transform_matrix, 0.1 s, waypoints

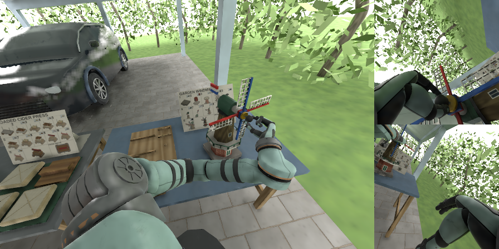R 331 -439 241, 21 35 -91, 87 35 34, 75, tips 13 -4 105, 18 83 105, 4 83 105. L 519 192 354, 31 95 -3, -92 29 -26, 12, tips 13 -21 105, 13 -54 106, 6 -38 55. Base. Head 48 36. Camera 111 63 667, 47 60 -65, 74 -67 -9
right matrix: -0.441 0.872 0.211 0.331 0.866 0.353 0.354 -0.439 0.234 0.339 -0.911 0.241; gripper: 0.075; thumb: 0.013 -0.004 0.105; index: 0.018 0.083 0.105; middle: 0.004 0.083 0.105
left matrix: 0.241 -0.919 0.311 0.519 -0.106 0.294 0.950 0.192 -0.965 -0.262 -0.026 0.354; gripper: 0.012; thumb: 0.013 -0.021 0.105; index: 0.013 -0.054 0.106; middle: 0.006 -0.038 0.055
base: 0.000 0.000 0.000
head: 0.838 0.629

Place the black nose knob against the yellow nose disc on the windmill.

right matrix: -0.438 0.873 0.215 0.331 0.867 0.346 0.359 -0.439 0.239 0.343 -0.908 0.241; index: 0.018 0.082 0.105
left matrix: 0.246 -0.914 0.322 0.520 -0.087 0.310 0.947 0.195 -0.965 -0.261 -0.003 0.351; gripper: 0.000; thumb: 0.013 -0.027 0.103; index: 0.014 -0.048 0.104; middle: 0.006 -0.038 0.056
head: 0.820 0.629
